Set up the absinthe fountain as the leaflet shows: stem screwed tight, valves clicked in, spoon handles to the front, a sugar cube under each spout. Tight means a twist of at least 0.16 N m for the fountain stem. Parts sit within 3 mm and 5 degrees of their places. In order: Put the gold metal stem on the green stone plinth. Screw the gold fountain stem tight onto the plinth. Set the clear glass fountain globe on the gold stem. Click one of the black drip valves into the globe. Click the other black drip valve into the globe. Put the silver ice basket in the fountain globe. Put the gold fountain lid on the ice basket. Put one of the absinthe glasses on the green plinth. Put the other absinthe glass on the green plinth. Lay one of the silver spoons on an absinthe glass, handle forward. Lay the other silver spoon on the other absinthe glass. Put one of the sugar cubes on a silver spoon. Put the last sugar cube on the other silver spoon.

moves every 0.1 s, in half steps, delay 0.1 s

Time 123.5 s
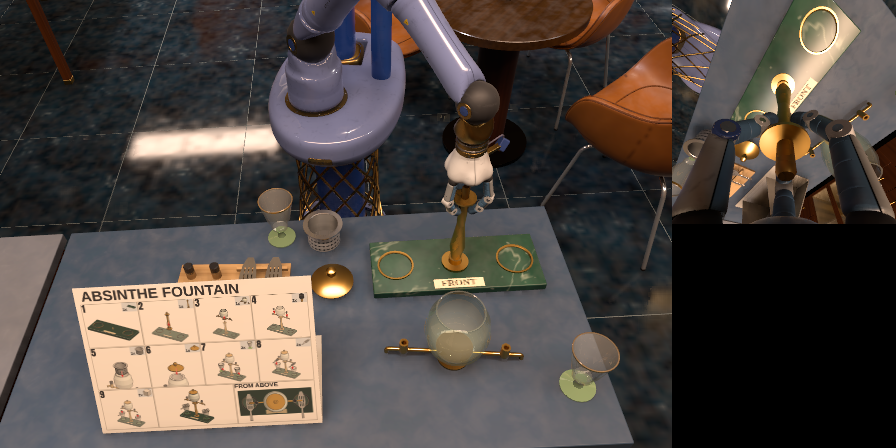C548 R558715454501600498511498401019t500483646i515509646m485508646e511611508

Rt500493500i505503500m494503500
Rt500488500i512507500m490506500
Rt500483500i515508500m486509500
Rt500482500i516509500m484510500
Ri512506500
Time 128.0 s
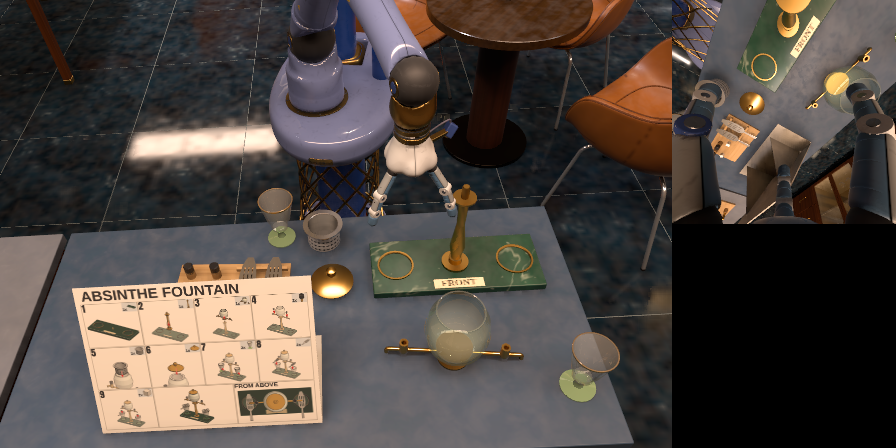C548 R529689435500600500511500401142t500417647i571541647m429541647e500606507

B498532500
B498538500
B498543501
B498545501
B498546500
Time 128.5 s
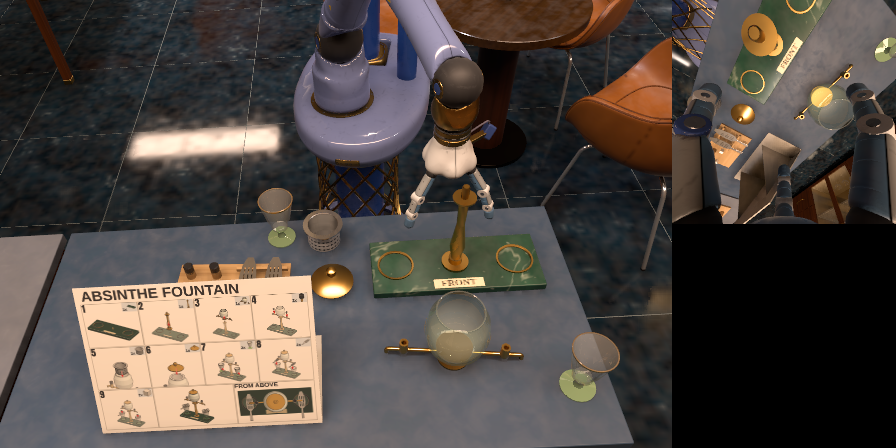C548 R546689433500600500511500401142t500417647i571541647m429541647e515606505

B497544500
B497541500
B498536500
B499531500
B499523501
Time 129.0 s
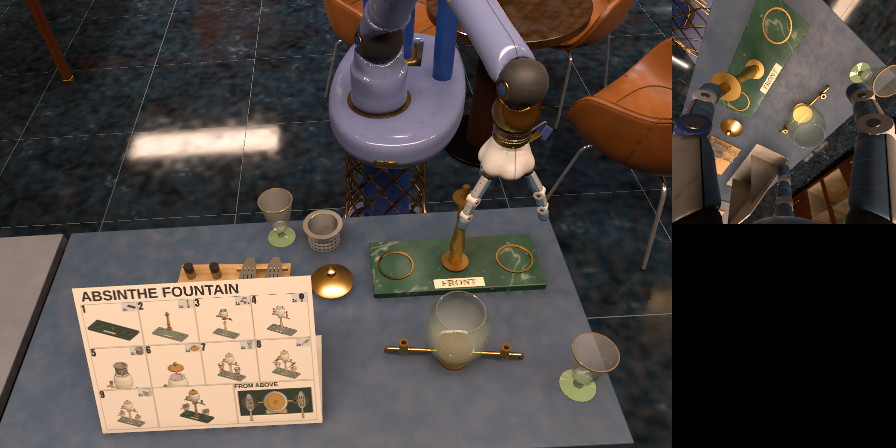C548 R570689431500600500511500401142t500417647i571541647m429541647e540606502

B499515500
hold
hold
hold
hold
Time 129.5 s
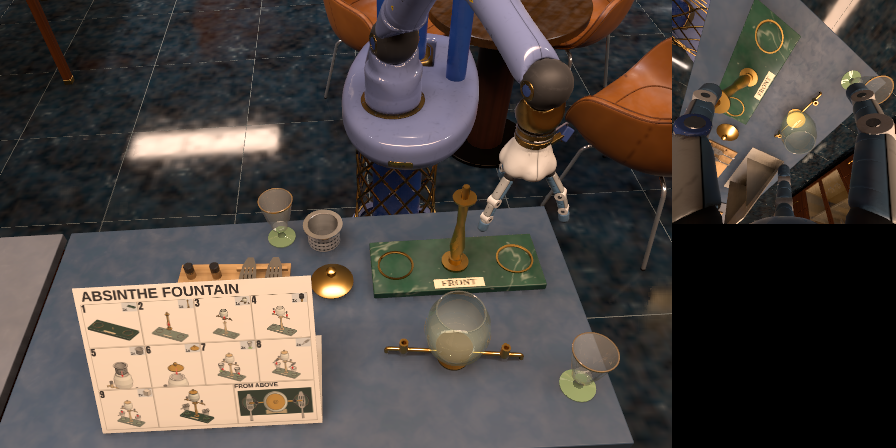C548 R575689430500600500511500401142t500417647i571541647m429541647e544606502

R500500500
R493504492
R488510483
R481516475
R474522466
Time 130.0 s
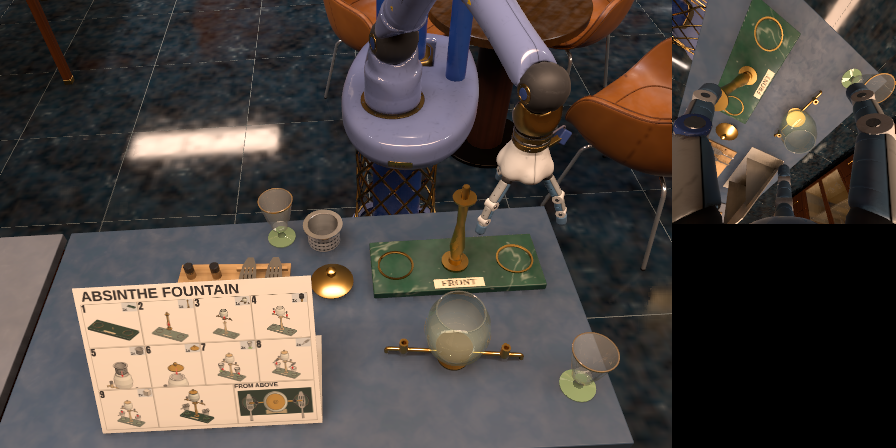C548 R573691428500600500511500401142t500417647i571541647m429541647e544607500

R466528456
R462532449
R461532446
R459532446
R457534447
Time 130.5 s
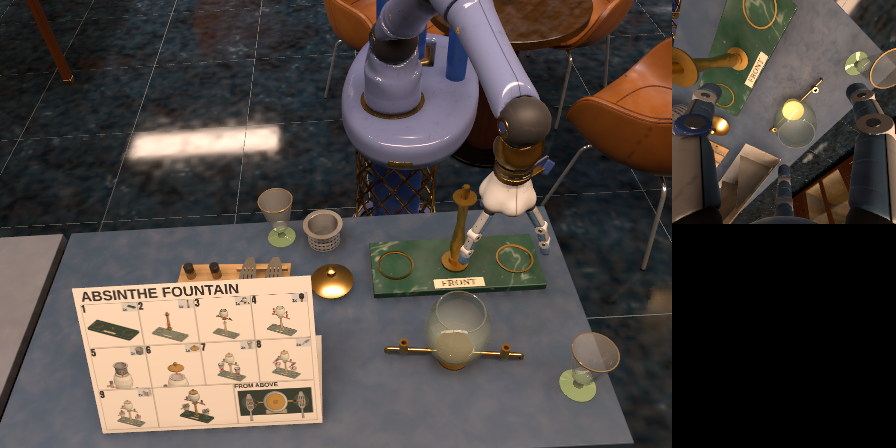C548 R564698415500600501511501401142t500417647i571541647m429541647e541616489

R457536447
R458538444
R459540446
R466548456
R476556466
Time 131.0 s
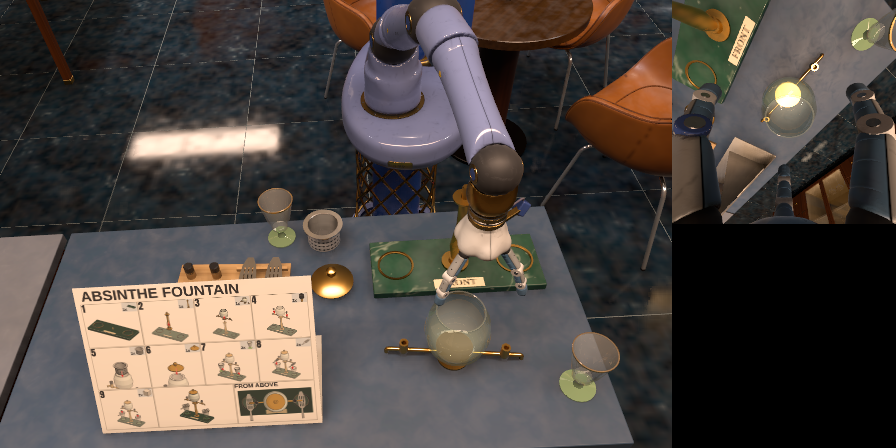C548 R553709401500600501511501401142t500417647i571541647m429541647e538630478

R487556479
R492552488
R496540493
R497530497498498501500
R497518499
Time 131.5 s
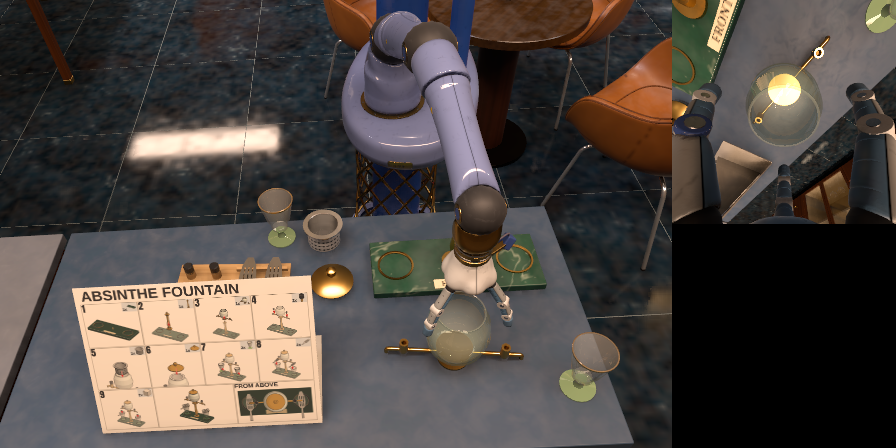C548 R550722397500600501511501401142t500417647i571541647m429541647e537638473

R499512503
R499514503
R500518500
R500524500
R501528502
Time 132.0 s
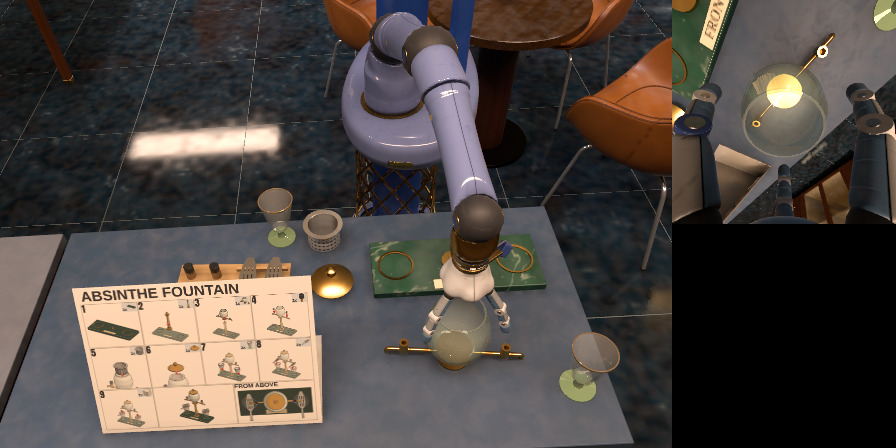C548 R550727397500600500512500401142t500417647i571541647m429541647e537639473

R501532502
R500532500
R498532501
R498530501
R501526502
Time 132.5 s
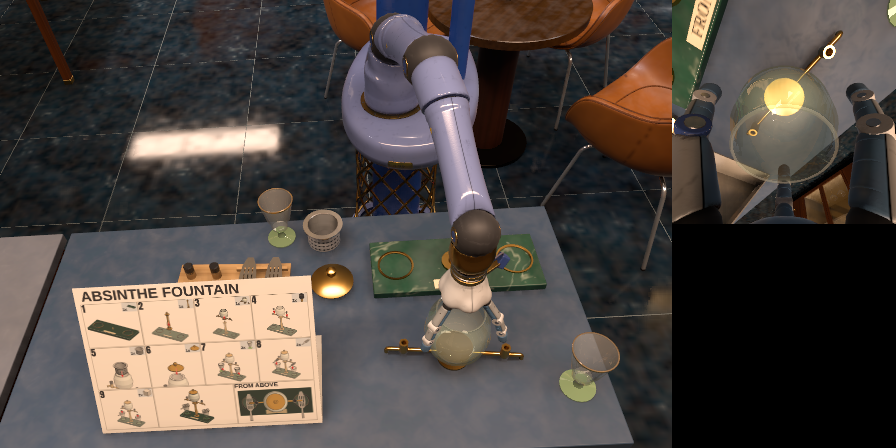C548 R550735397500600500512500401142t500417647i571541647m429541647e538643471

R502522499
R502516499
R500512500
hold
hold
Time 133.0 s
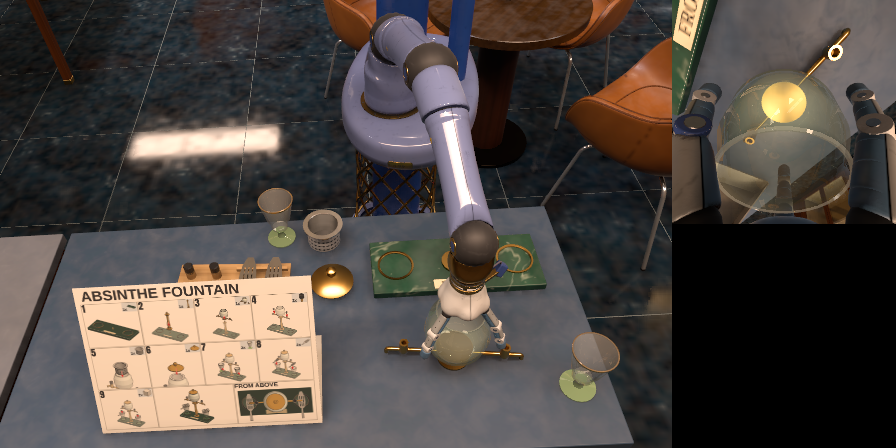C548 R550740397500600500512500401142t500417647i571541647m429541647e538645470

R500500500t500503500i497499500m502499500
Rt500505500i495498500m504497500
Rt500505500
Rt500504500i497498500m503498500
Rt500503500i497498500m503498500
Rt500503500i497498500m504498500
Rt500503500i497498500
Rt500503499i497498499m503499499
Ri497498499m503498499
Rt500503500i497498500m503498500
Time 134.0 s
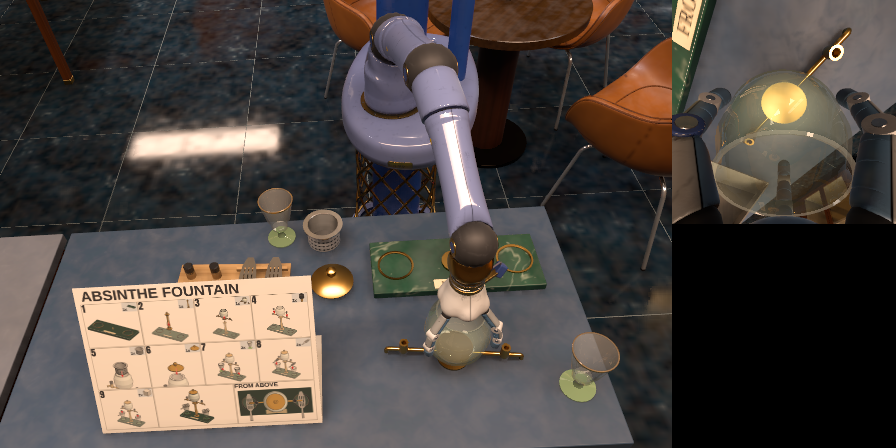C548 R550740397500600500512500401125t500429646i560535647m440535646e538645470

Rt500503500i496497500m504497500
Rt500504500i495497500m505497500
Rt500504500i499500500
Rt500502500i501501500m500501500
Rt500509502i485491502m515492502
Rt500521501i469482499m530483499
Rt500531499i458476494m541476494
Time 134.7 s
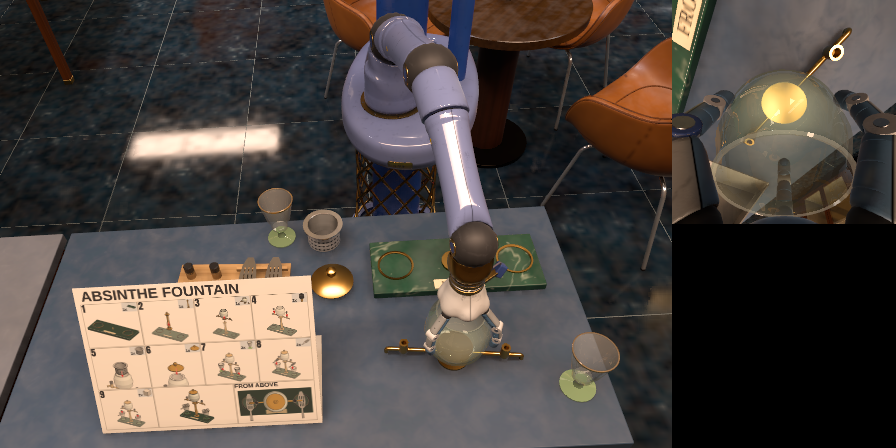C548 R550740397500600500512500401117t500433647i558533647m443533647e538645470

Ri459477494m540477494
Rt500530499
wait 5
R500496500
R500494500
R500490500
R500488500
R500486500
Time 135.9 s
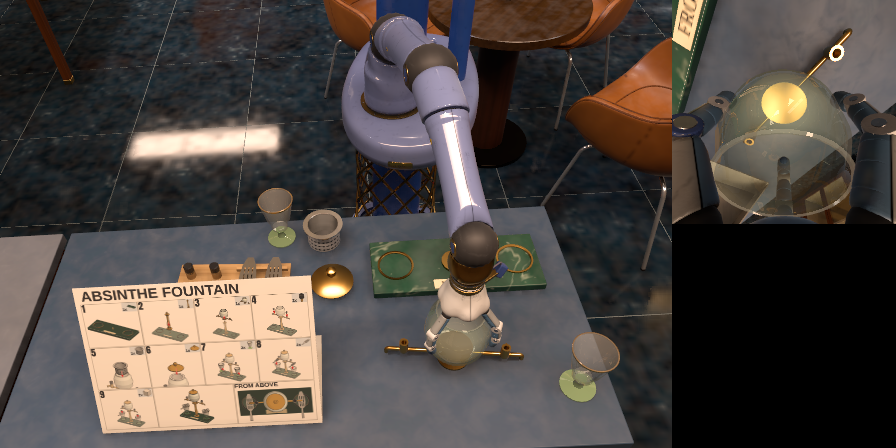C548 R550740397500600500512500401115t500434647i556532647m444532647e538645470

R500488500
R500488500
R499486503
hold
hold
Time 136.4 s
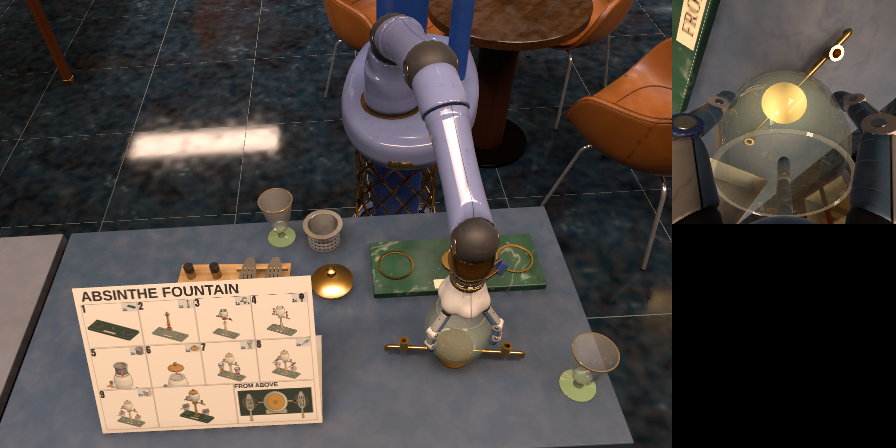C548 R550738397500600500512500401115t500434647i556532647m444532647e538643471

R500494500
hold
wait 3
R499490503
R499484504
R500476506
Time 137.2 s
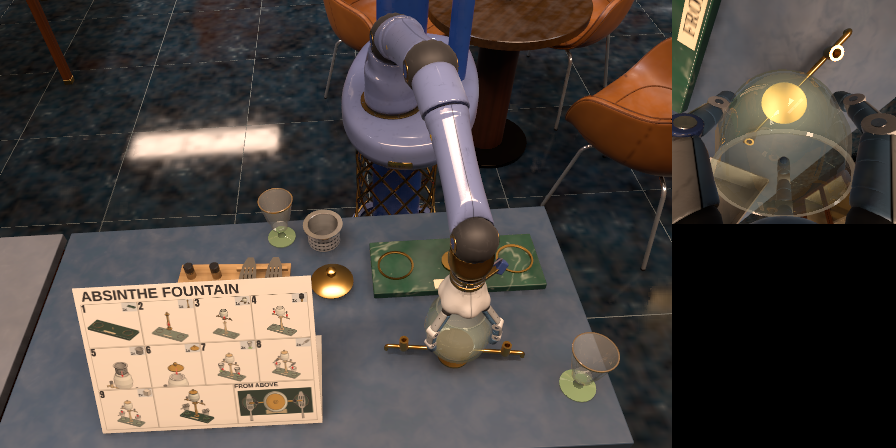C548 R550737397500600500512500401115t500434647i556532647m444532647e538643471

R500470506
R500464506
R499460509
R499452511
R500444513500498500500
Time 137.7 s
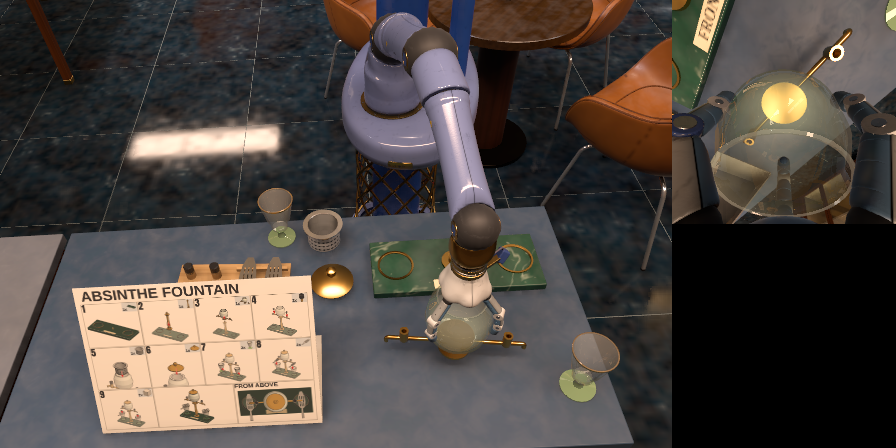C548 R550729399500600500512500401115t500434647i556532647m444532647e537636474

R503438516
R504436513
R502434512
R502432512500498500500
R503432514
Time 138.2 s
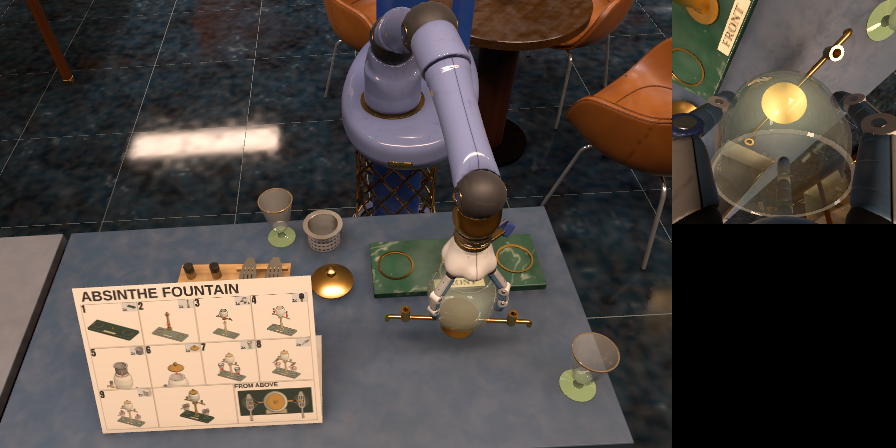C548 R550716402500600500513500401115t500434647i556532647m444532647e537629478

R503434514
R503436514502498499500
R503436516
R504436520500498500500
R504438526500496500500
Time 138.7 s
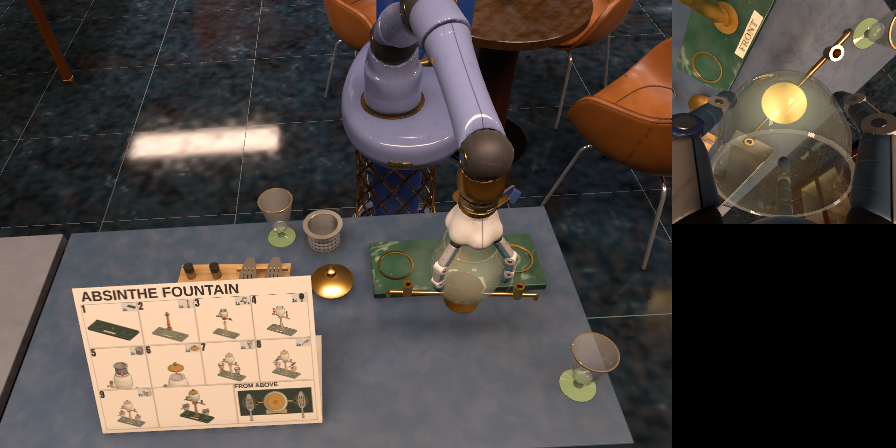C548 R551698406500600500515500401115t500434647i556532647m444532647e536619485

R504438530
R504440530500496500500
R504440530500496500500
R504442532502496499500
R504440532502496499500
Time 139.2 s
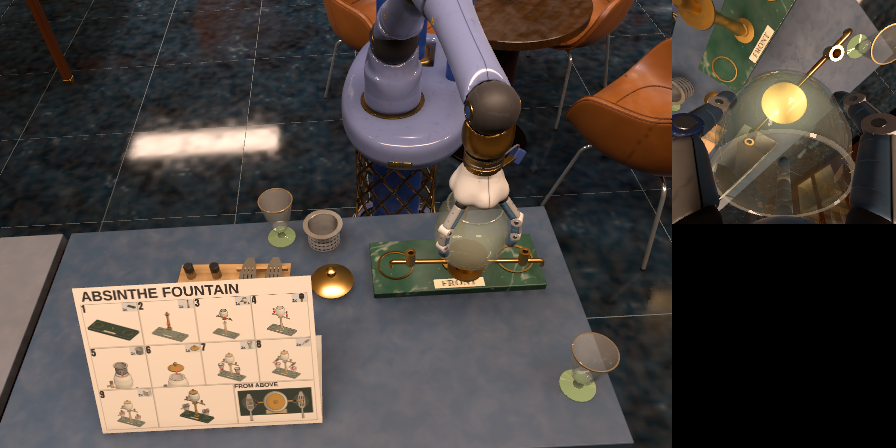C548 R552683413500600499518499402115t500434647i556532647m444532647e536611494

R503440533500496500500
R503442533501496502500
R501444534501496502500m541479494
R503452539
R504464545502498499500
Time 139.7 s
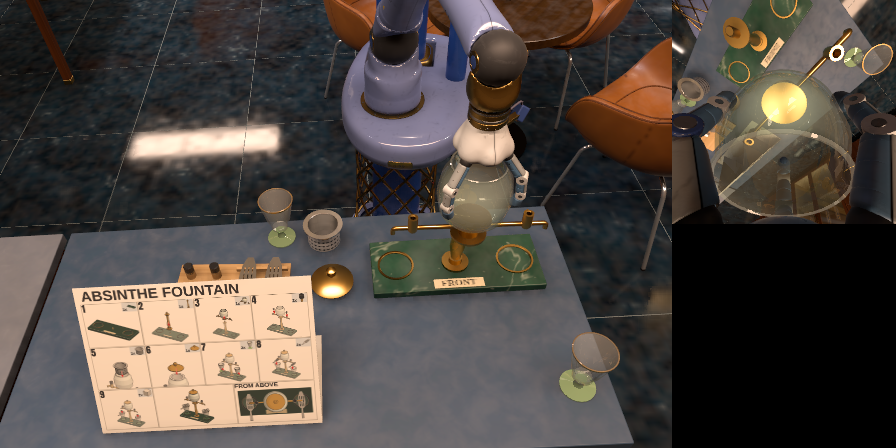C548 R553669422499600499522499402115t500434647i557532647m444532647e535604503

R507476552
R508486556
R508492561500500500500
R508494563
R506496563
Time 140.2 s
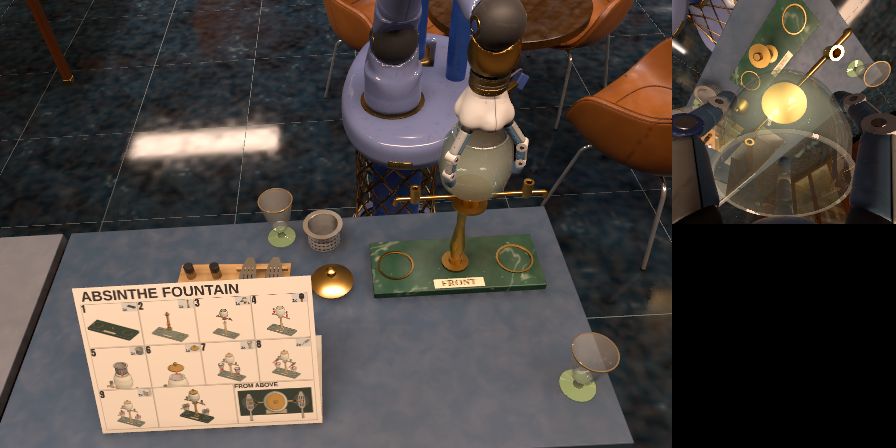C548 R555665437500600499522499403115t500434647i557532647m444532647e533596517

R506498563
R506502555
R505506547
R503512535
R502516525m540478494
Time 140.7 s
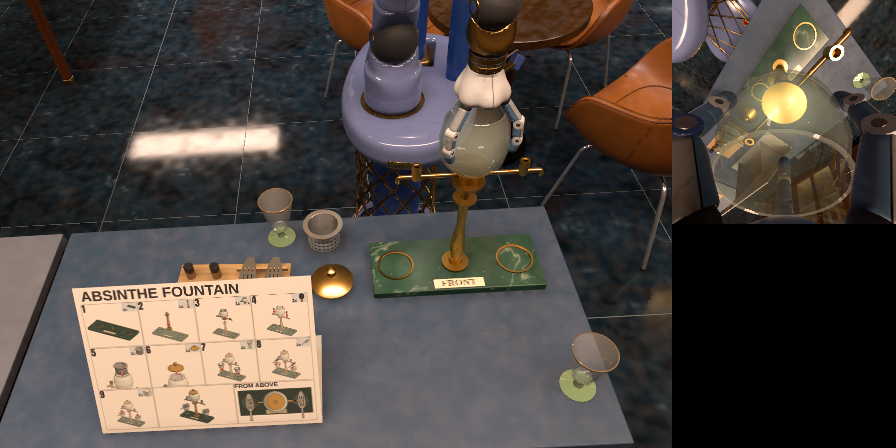C548 R557667451500600499522499403115t500434647i557532647m444532647e532592528

R501516516
R502516512
R501514508
R501508504
R501502502
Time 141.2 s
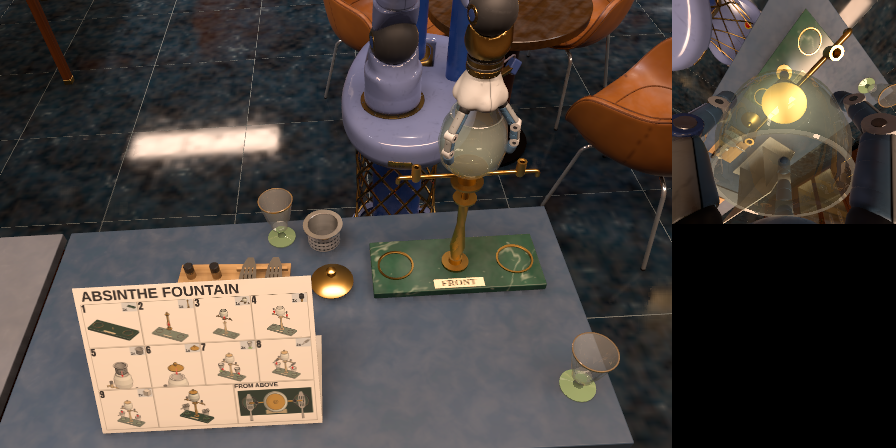C548 R557673454500600500522500403115t500434647i557532647m444532647e532592529

hold
hold
hold
R498496501500498500500
R499500503
R501502502500498500500
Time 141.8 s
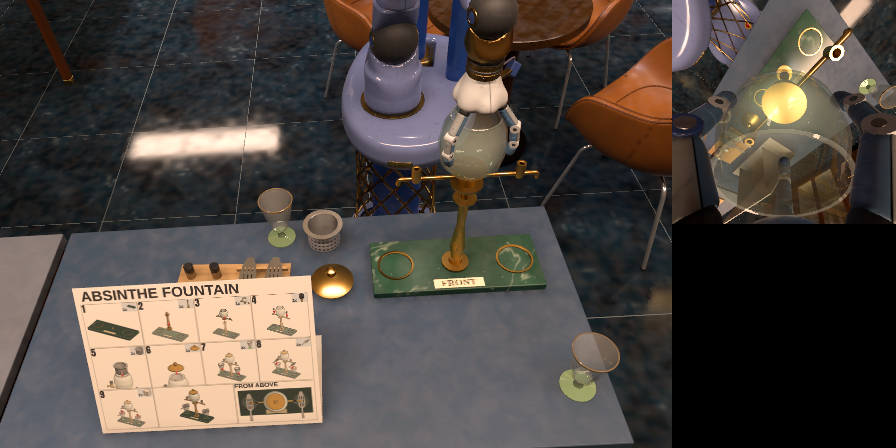C548 R557673454500600500523500403115t500434647i557532647m444532647e532592529

R501502502
R500502500
R500502500
R501500502
R501500502
